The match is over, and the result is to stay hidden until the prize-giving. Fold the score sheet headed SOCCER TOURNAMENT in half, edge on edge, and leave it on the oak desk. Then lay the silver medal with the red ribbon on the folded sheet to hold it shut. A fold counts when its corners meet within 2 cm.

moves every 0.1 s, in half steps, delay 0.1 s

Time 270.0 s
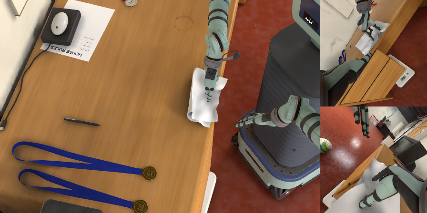C560 R528869480500600500469500405040t512502606i513572608m506538553e544830575 L568861435504599486595492469023t547413563i522382584m504373589e615779375

R519502487500490500500 L503498500
R515502492501494498500
R508500496501496498500
R504494498
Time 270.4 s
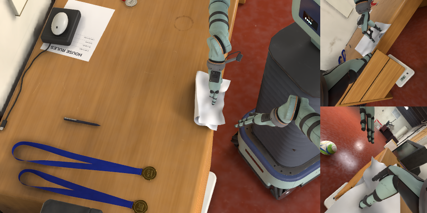C560 R531869477500600500476500403040t512503607i513572608m506538553e543830573 L568862435504599486595491469023t547413563i522382584m504373589e615779375

R503486500t500503500e500502497
R500468500
R499452502
R497436503i500501499
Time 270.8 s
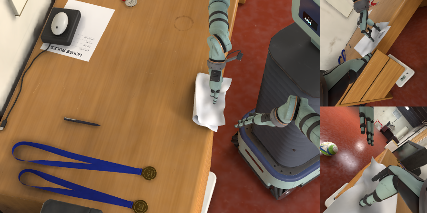C560 R531864477500600500476500403036t513506607i513570608m506538553e541829572 L568862435505599486595491469023t547413563i522382584m504373589e615779375

R496438502t500493498i500511497m500499510
R497464500t500494498i499506497
Ri499504497
Rt500500499
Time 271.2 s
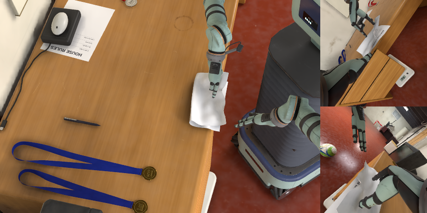C560 R530855477500600500476500403042t513501605i513575607m506536561e537825572 L568862435505599486595491469023t547413563i522382584m504373589e615780375

Rt500503500i500501499
Rt500501500i500499500
Rt500506500i500494500m500500499
R500484503t500499500i500499500m499500500
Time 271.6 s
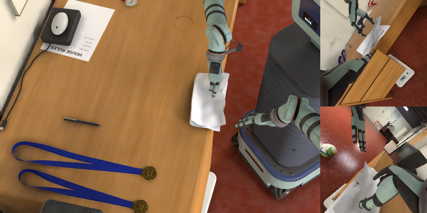C560 R530855477500600500476500403041t513502605i512574605m506537562e537825572 L568862435504599486595491469023t547413563i522382584m504373589e615780375

R499462507t500501500i500502500 L500498503
R497448510
R497442510
R497448529m501500500
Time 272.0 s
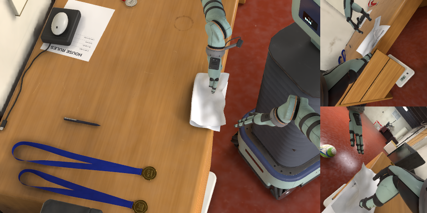C560 R530848478500600500476500403039t513504605i512574605m505537562e534822573 L568862435505599486595491469023t547413563i522382584m504373589e615780375

R495456559
R496470583e520456585 L502496501
R496484595500500500500e541456597
R496494598e551450601
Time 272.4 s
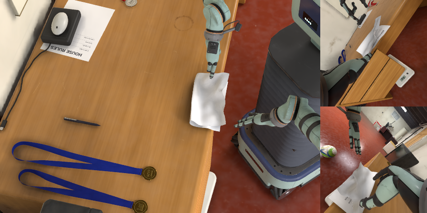C560 R528839493500600500476500403039t513504605i512574605m506537562e536810590 L568862435504599486595491469023t547413563i522382584m504373589e615779375

R494498597500502500500e561444596
R490504596500506500500e570446585
R484512594502510501500e577456573
R480520593502512501500e580472557
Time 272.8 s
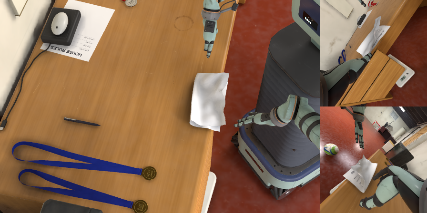C560 R527839511500600499474499403039t513504605i512574605m506537562e547801606 L568862436504599486595491469023t547413563i522382584m504373589e615780375

R475524592501514498500e579482548
R474526590500516500500e577492536
R475526586502516501500e570500525
R482520565503512503500e549506513
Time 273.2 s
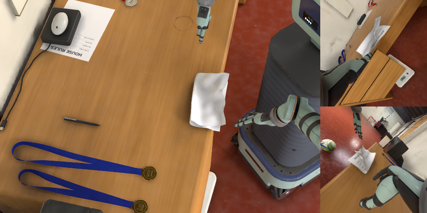C560 R521844531500600498465499406039t513504605i512574605m506537562e565796616 L568862436505599486595491469023t547413563i522382584m504373589e615780375

R493508530e520504504
R499500507e502498501
hold
hold
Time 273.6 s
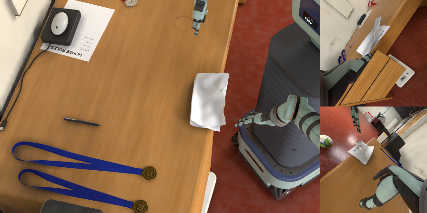C560 R519846539499600499460499408039t513504605i512574605m506537562e572797618 L568862436505599486595491469023t547413563i522382584m504373589e615780375

hold
L500524521504504511500
L495554543506508521500
L492568556508510528500
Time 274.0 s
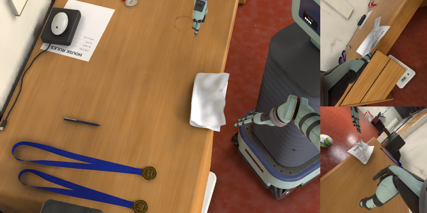C560 R519847540499600500460500408039t513504605i512574605m506537562e572796619 L567866439499599487594497467023t547413563i522382584m504373589e615789377

L490572562508510531500e514610533
L484564562511506527500e506596539
L477548562513504522500
L469532550510504516500
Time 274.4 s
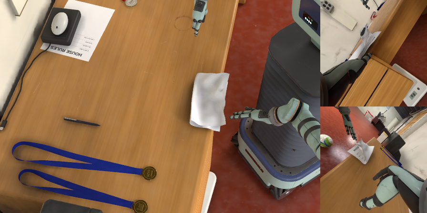C560 R519846539499600500460500408039t513504605i512574605m506537562e572796618 L563879450481598493592515463023t547413563i522382584m504373589e617805382

L463518534507502511500
L466508521
L471498512
L483486504
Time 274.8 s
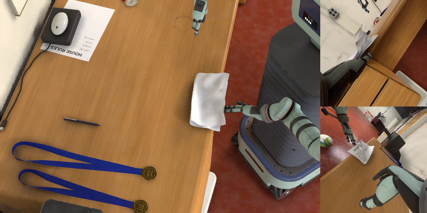C560 R519847540499600500460500408039t513504605i512574605m506537562e572796618 L555884459474597499590524462023t547413563i522382584m504373589e613814390

L494476500e487482497
L500470500498500499500
L500464500494500498500
L496456502494500495500
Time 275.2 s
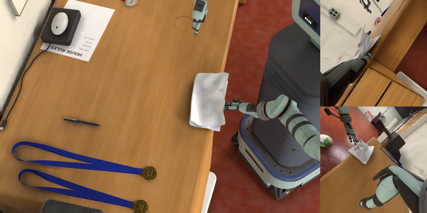C560 R519846540499600500460500408039t513504605i512574605m506537562e572796618 L553879460475597498590523462023t547413563i522382584m504373589e610810389

L490446502492498491500
L486436504488498487500e448442506
L481428507484496484500e436430514
L471424510484496481500
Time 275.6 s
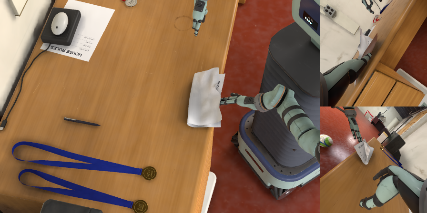C560 R519847539499600500460500408039t513504605i512574605m506537562e572796618 L551869460481598491591515462023t547413563i522382584m504373589e603802389

L463426513483496480500
L454430514480494480500
L453438515480494483500
L473462511488496490500
